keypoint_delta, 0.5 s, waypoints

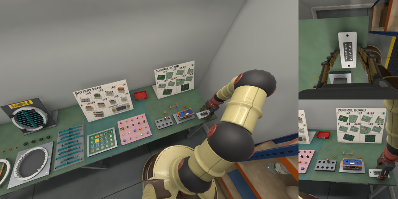R 512 918 454, 0 100 0, 32 0 -95, 72. Base. Camera 941, 0 83 56, 100 0 0

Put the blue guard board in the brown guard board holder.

R498463500502499496499499505 B500500500
